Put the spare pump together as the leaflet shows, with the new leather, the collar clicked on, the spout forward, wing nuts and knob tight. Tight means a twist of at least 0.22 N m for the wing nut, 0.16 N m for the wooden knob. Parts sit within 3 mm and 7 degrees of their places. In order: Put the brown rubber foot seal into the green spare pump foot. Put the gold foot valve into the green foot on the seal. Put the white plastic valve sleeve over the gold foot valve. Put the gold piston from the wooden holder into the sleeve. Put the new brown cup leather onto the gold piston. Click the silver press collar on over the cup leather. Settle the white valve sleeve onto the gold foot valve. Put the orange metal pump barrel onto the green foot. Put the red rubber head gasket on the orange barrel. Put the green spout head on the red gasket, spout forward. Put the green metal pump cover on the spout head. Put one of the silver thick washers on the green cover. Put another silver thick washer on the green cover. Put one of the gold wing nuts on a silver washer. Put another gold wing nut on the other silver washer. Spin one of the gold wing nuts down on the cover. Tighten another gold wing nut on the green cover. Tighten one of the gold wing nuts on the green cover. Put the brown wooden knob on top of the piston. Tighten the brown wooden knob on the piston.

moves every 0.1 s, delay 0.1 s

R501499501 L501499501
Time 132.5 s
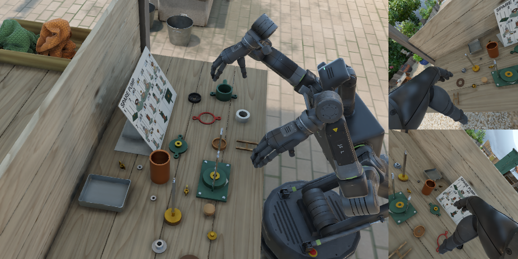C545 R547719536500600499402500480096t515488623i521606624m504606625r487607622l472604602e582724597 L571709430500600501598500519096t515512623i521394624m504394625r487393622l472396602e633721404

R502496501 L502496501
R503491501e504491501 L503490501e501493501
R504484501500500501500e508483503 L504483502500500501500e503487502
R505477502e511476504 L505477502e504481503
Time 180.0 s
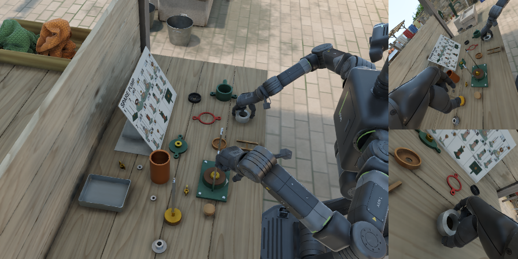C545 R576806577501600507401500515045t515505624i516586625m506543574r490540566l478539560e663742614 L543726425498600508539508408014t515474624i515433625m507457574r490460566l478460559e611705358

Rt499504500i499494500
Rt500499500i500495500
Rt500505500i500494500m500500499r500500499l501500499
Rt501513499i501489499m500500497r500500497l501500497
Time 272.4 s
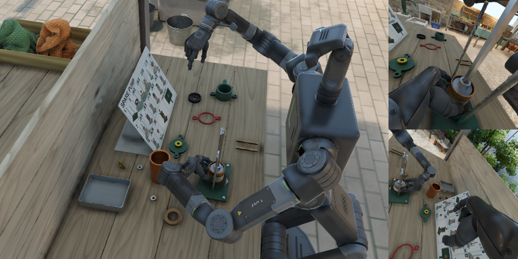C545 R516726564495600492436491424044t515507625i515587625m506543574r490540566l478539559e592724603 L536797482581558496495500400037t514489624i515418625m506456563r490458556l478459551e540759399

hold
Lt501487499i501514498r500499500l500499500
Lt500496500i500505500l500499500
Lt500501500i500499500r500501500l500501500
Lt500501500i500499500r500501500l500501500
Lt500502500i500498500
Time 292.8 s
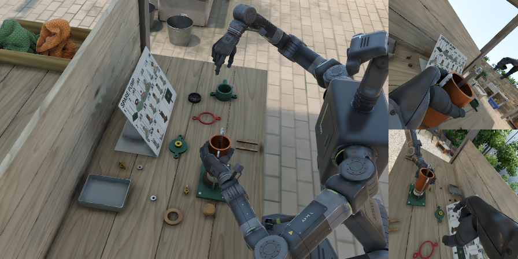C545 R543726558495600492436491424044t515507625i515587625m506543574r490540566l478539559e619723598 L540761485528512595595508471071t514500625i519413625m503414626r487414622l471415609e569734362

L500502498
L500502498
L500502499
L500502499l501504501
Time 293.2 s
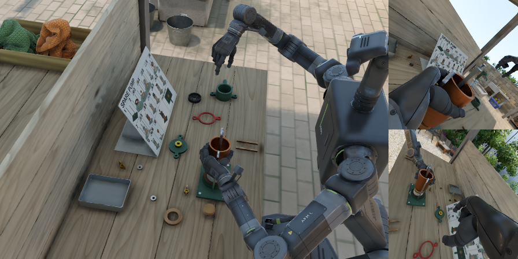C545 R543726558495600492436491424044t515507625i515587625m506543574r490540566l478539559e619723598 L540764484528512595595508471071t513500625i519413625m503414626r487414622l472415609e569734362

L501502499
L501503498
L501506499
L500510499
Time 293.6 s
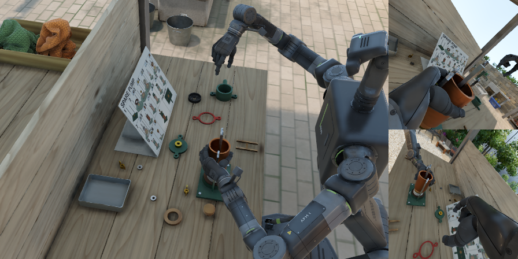C545 R543726558495600492436491424044t515507625i515587625m506543574r490540566l478539559e619723598 L540766484528512595595508471071t513500625i519413625m503414626r487414622l471415609e569735363

L500514499
L500516499
L501515499
L501512499
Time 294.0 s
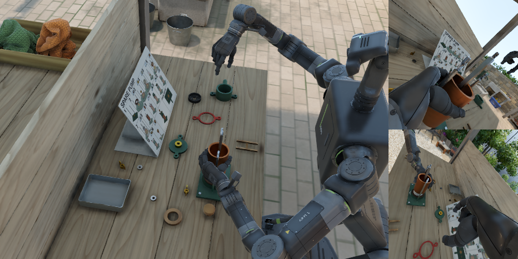C545 R543726558495600492436491424044t515507625i515587625m506543574r490540566l478539559e619723598 L539774485528512595595508471071t513500625i519413625m503414626r487414622l471415609e568739365

L501508499m502512498l500503500
L500506498
L501504498
L501505498l501504501e497500505
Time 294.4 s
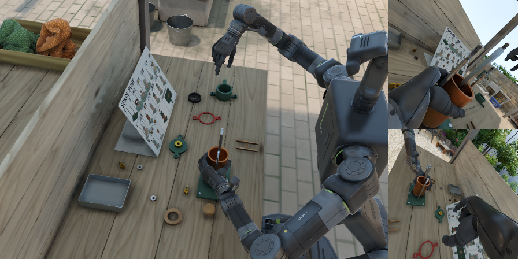C545 R543726558495600492436491424044t515507625i515587625m506543574r490540566l478539559e619723598 L539778485528512595595508471071t514500625i519414625m503414626r487414622l471415609e568740367

L501504500
L499503500
hold
hold
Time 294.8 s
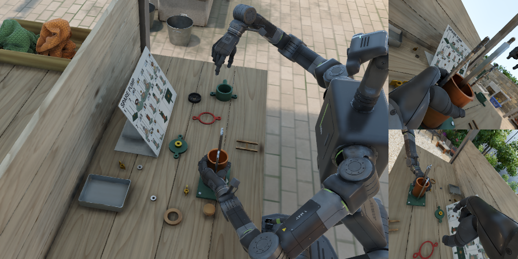C545 R543726558495600492436491424044t515507625i515587625m506543574r490540566l478539559e619723598 L539781485528512595595508471071t514500625i519414625m504414626r487414622l471415609e568741368

hold
hold
L500501499500500500500t501484502i500510500m500506499r500503500l500501500
Lt499500500i499500500m499500500r499500500l499500500
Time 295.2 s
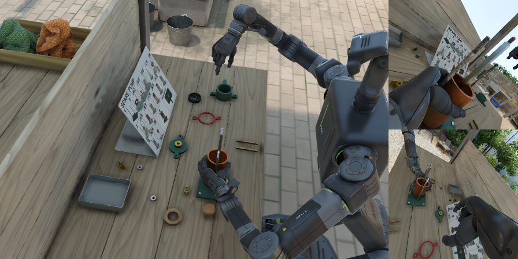C545 R543726558495600492436491424044t515507625i515587625m506543574r490540566l478539559e619723597 L539781485528512595595509471071t515500625i520414625m504414626r487414622l472415609e567741368

Lt499500500i500499500m500499500r500499500l500499500
Lt500500501i500498500m500498500r500498500l500498500
Lt500499501i501498500m501498500r500497500l501499500
Lt500499501i500497500m500497500r500497500l500497500
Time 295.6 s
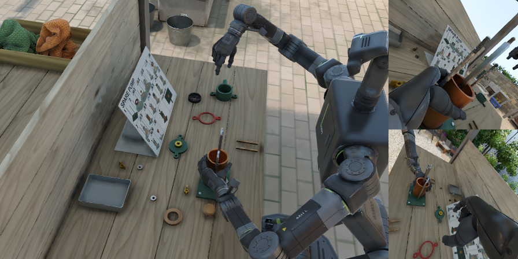C545 R543726558495600492436491424044t515507625i515587625m506543574r490540566l478539559e619723597 L539781485528512595595509471079t514506625i519411625m504412626r487413622l471414609e567741368

Lt501503499i501488500m500488500r500488500l500492498
Lt502503499i501487500m500482500r501485500l500485494
Lt502503499
Lt502503499i501494499m500493499r501493500l500491495
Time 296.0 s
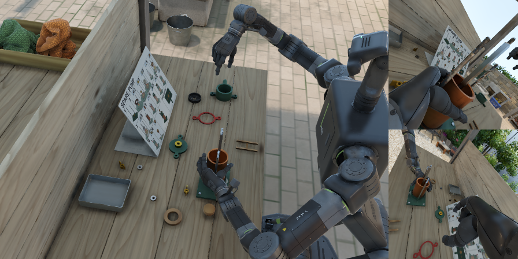C545 R543726558495600492436491424044t515507625i515587625m506543574r490540566l478539559e619723597 L539781485528512595595509471096t515510624i520398625m504397626r487399622l472402606e567741368

Lt500502499r500496500
Ll500498499
Lt499500500l501501501
Ll501501501
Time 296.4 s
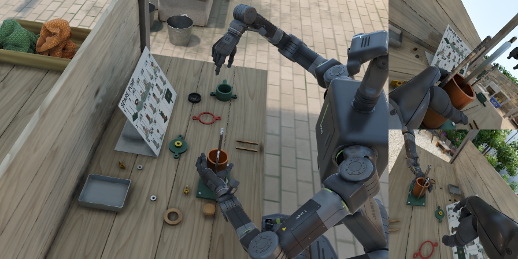C545 R543726558495600492436491424044t515507625i515587625m506543574r490540566l478539559e619723598 L539782485528512595595509471096t516513623i521395625m504394625r487393622l472396602e567741369

Ll500499500
hold
hold
hold
L501499499
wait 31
L500499496
L499500491
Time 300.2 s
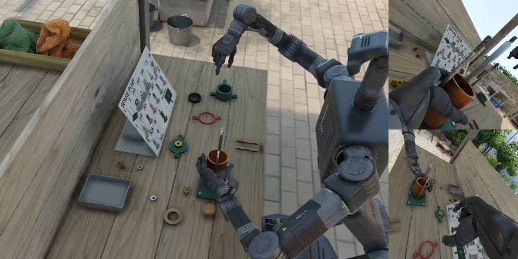C545 R543726558495600492436491424044t515507625i515587625m506543574r490540566l478539559e619723597 L539782485528512595595508471096t515513623i521395625m504394625r487393622l472396603e567741368

L497500486
L496499482
L494499477
L493501470
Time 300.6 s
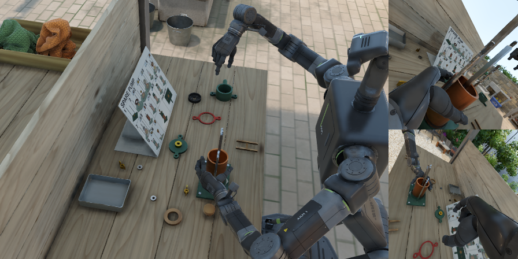C545 R543726558495600492436491424044t515507625i515587625m506543574r490540566l478539559e619723597 L538782480528512595595509471096t515513623i521395625m504394625r487393622l472396603e568739366

L490499465
L490493463
L491487466
L493485471e504479486
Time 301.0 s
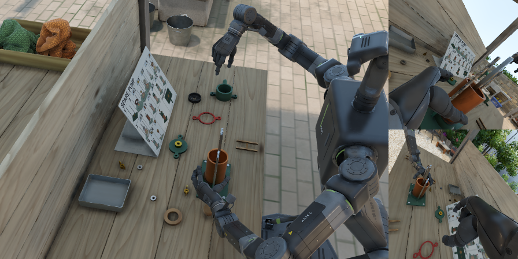C545 R543726558495600492436491424044t515507625i515587625m506543574r490540566l478539559e619723598 L534781467528512595595509471096t515513623i521395625m504394625r487393622l472396603e570733360

L495487480
L498493490
hold
hold
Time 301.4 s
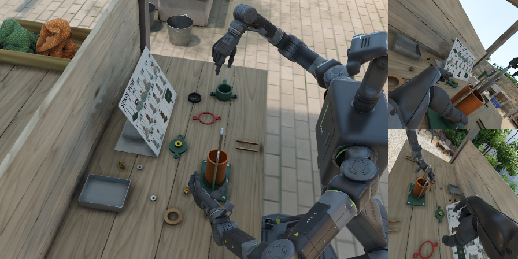C545 R543726558495600492436491424044t515507625i515587625m506543574r490540566l478539559e619723598 L532777458528512595595508471096t515513623i521395625m504394625r487393622l472396603e572726355

L501499500
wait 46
Rt500498500i499503500
Rt500492500i499509500
Rt501486500i500514500
Rt501484498i501514498
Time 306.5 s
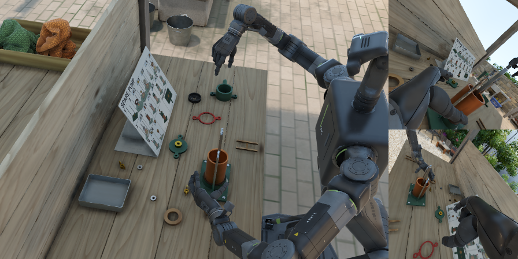C545 R543726558495600492436491424057t515498625i515597625m506543574r490540566l478539559e619723598 L532777458528512595595509471096t515513623i521395625m504394625r487393622l472396603e572727355

hold
Ri500503499
hold
hold
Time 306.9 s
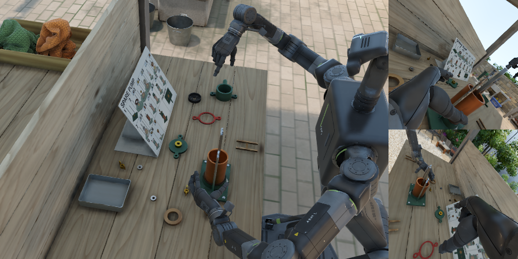C545 R543726558495600492436491424071t515488623i515604624m506543574r490540566l478539559e619723598 L532777458528512595595509471096t515513623i521395625m504394625r487393622l472396603e572727355

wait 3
R501499499500501500500t500502501i500499500 L500498500
R501501500500504499500t500512502i500494502 L498495502497502501500
R501504501499508498500t500516501i500489502 L496490505493503503500
R500507502498513498500t500514497i500485499 L493483510488502504500
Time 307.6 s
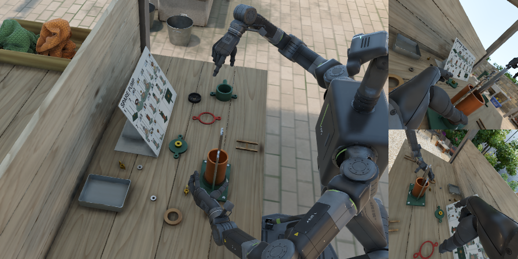C545 R543726558496600493434492425067t515491624i515604624m506543574r490540566l478539559e619723598 L532777459529513595595508470096t515513623i521395625m504394625r487393622l472396603e572726355

R501508502497515498500t500510492i500489496 L492476512486499504500
R501507502498514498500t500511485i500491490 L493473510487497504500
R501506502498511498500t500510486i500490484 L496476505490496503500
R501507501498510498500t501511490i501489487 L498477503492495502500
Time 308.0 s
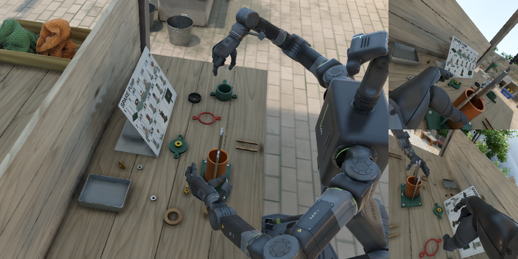C545 R543730559497599490422492439039t516510616i515586621m506543574r490540566l478539559e624724599 L529769463528531591595508469096t515513623i521395625m504394625r487393622l472396603e571719354

R501507501498510499500t501510496i501490493 L499476502492495502500
R501510502498513498500t501504498i500501501 L499471495488497503500
R501513504497517498500t501509497i501496497m500500498r500500499l501500499 L498465487484500504500
R501516505497519498500t500500499i501495499m500501500r500500501l501500500 L497463483483503505500
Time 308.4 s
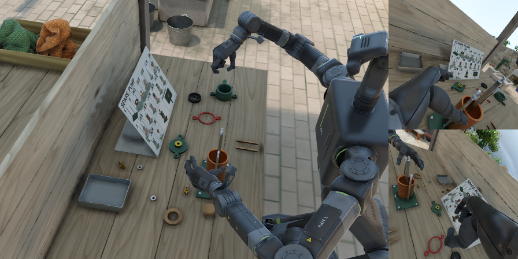C545 R543733559498599488413492452022t517522607i516574609m506543574r490540566l478539559e628723600 L527760463521544587596507473096t515513623i521395625m504394625r487393622l472396603e577722349

R501517506496519498500t500500501r500500501 L499469483483507505500
R502518506496519498500t500498501i500499500m500500501 L500475482484510506500
R502518505496519499500t500506499i501494498m500500499r500501498l500500499 L500479482485512507500
R501519505496520499500t500499500i500499500m500500501r500501500l500500501 L499480481486513507500
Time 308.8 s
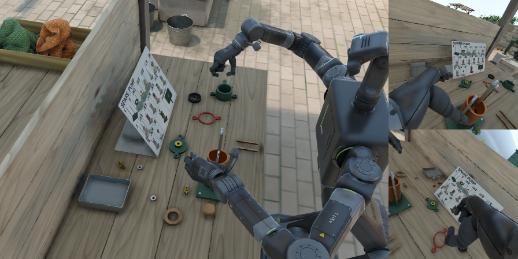C545 R544741562497598482402494480018t517524606i517570607m506544574r490540566l479539559e637721602 L527748455524567570592506462096t515513623i521395625m504394625r487393622l472396603e580707345

R501520505496520499500t500502500i500497500m499500500r500500499l500499500 L499481480487513507500
R501520505496519499500t500498501i499502501m500500501r500500501l500500501 L499482479488513508500
R502519506496519500500 L499484479488514509500
R501520506495519500500 L499484478489514509500
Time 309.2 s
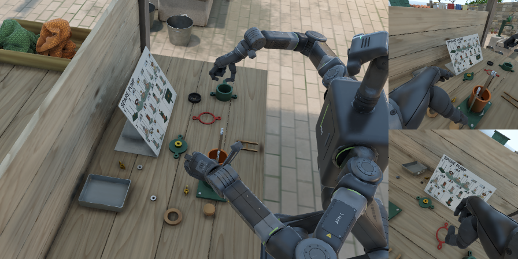C545 R544750564493597478400495508016t517525606i517568607m506544574r490540566l479539560e642720603 L527741446528581552583507445096t515513623i521395625m504394625r487393622l472396603e581704345

R501520506495519500500i500501500 L500485477489514509500
R501520505495520501500 L499485475490513510500
R501520506496520501500 L498485474490513511500e505492497
R502521506496520501500 L497485471491514511500e507492496
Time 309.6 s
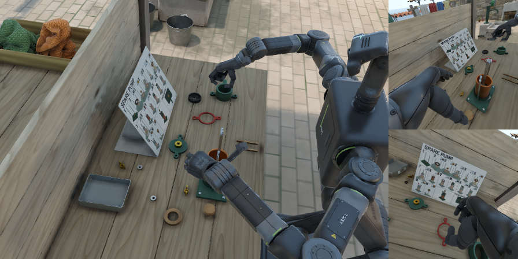C545 R544757565487596474405496532017t517525607i517569607m506544574r490541566l479539560e645719603 L527736437525590536572508431096t515513623i521395625m504394625r487393622l472396603e582703344

R502521505496519502500 L497485468491514511500
R502522505496519502500 L496485465491513512500
R501521505496519502500 L496485464492512513500
R502521505496520502500 L495485464493511513500
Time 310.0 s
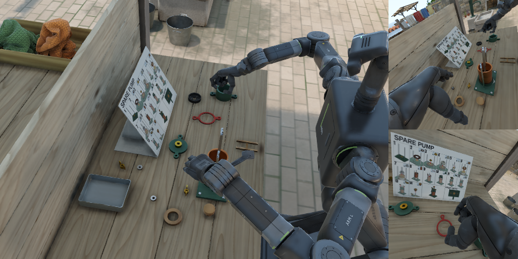C545 R544766568477594473418496557017t517525607i517569607m506544574r490541566l479539560e646721602 L525731423515597520556508417096t515513623i521395625m504394625r487393622l472396603e586701342

R502520504496520503500 L494487466493510512500
R502521504497520503500 L495490472495508509500
R502522504497519503500 L496493479496505507500
R502522505497519503500e494520494 L497497488498503504500
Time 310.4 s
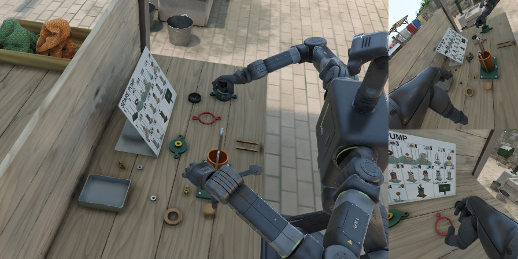C545 R544776570465591477439497579017t517525607i517569607m506544574r490541566l479539560e644730600 L522726408500600510541509409096t515513623i521395625m504394625r487393622l472396603e591701339

R502521505497519503500
R501522505498520504500
R501522504498520504500 L500499501
R501521503498519504500
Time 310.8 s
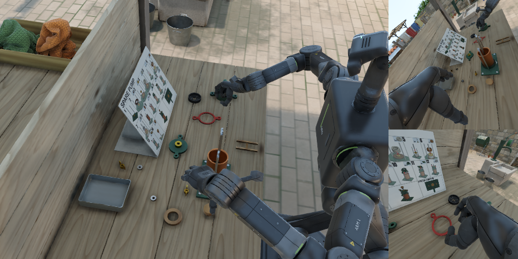C545 R544783572457588482460499592017t517525607i517569607m506544574r490541566l479539560e642737598 L521725406498600508539509408096t515513623i521395625m504394625r487393622l472396603e591701339

R502520502498519504500
R502519502499518504500
R501519501499516503500
R501521500500511502500
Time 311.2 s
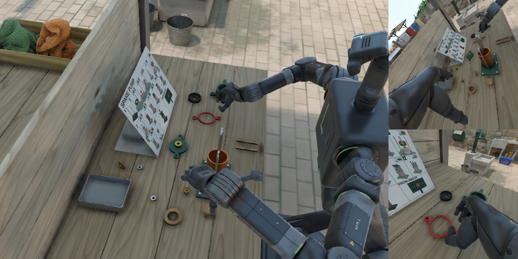C545 R544792573448585493485500599017t517525607i517569607m506544574r490541566l479539560e640748593 L521725406498600508539509408096t515513623i521395625m504394625r487393622l472396603e591701339

R500522499e497512493
R500516500
hold
hold
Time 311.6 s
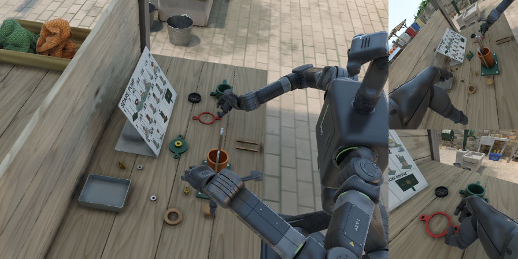C545 R544800573446584498495499600017t517525607i517569607m506544574r490541566l479539560e638754589 L521725406498600508539509408096t515513623i521395625m504394625r487393622l472396603e591701339

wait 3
L500500501
R499500501 L499500502
hold
hold
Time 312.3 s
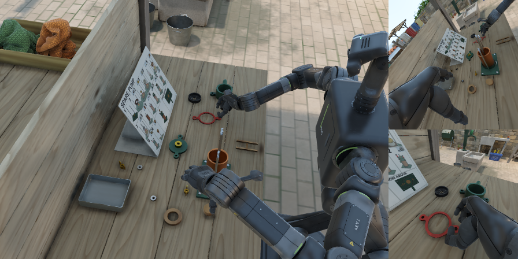C545 R544800574446584498495499600017t517525607i517569607m506544574r490541566l479539560e638754589 L521725407498600508539509408096t515513623i521395625m504394625r487393622l472396603e590701339

hold
hold
hold
hold
R500499500
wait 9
R500501500
R500508501
R500517501
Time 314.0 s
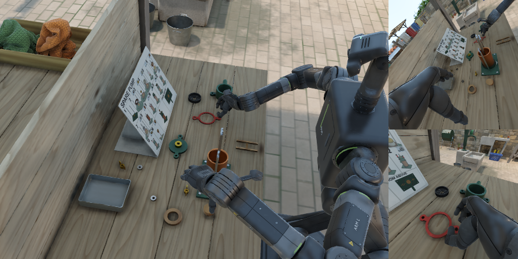C545 R543800573446584498495499600017t517525607i517569607m506544574r490541566l479539560e638754589 L521725407498600508539509409096t515513623i521395625m504394625r487393622l472396603e590701339

R500523501
R500524500
R501521500
R501516501
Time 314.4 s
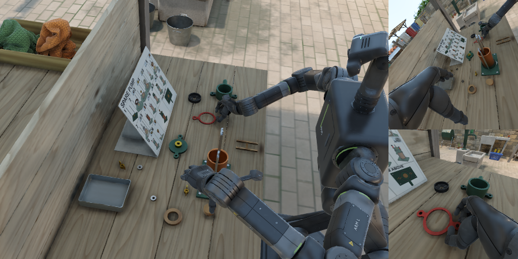C545 R543809574446584498495500600017t517525607i517569607m506544574r490541566l479539560e639757587 L521725407498600508539509409096t515513623i521395625m504394625r487393622l472396603e590701339

R500508501
R500503500
hold
hold
